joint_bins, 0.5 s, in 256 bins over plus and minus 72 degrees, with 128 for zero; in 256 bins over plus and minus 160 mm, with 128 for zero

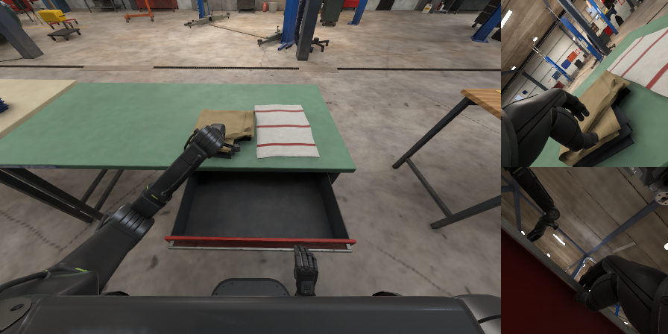R joints -39 13 -23 88 23 74 -24, 257 -157 768, 98 -1 -21, 21 0 98, 7, tips 13 30 104, 18 49 106, 4 50 105, -11 50 102, -24 46 92. L joints 39 22 -42 103 2 -77 43, 613 113 937, 33 6 -94, -94 2 -33, 30, tips 13 -18 104, 17 -60 105, 3 -60 105, -10 -60 102, -23 -62 92. Torso joints 721. Base. Head 0 52. Camera 128 1 1385, 62 0 -78, 0 -100 0

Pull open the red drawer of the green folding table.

126 128 128 128 127 131 128 0 128 128 128 128 128 128 128 128 128 128 128 128 128 128 128 128 128 128 128 128 128 128 94 128 128 128 128 128 128 128 128 128 128 128 128 128 128 128 128 128 128 128 128 128
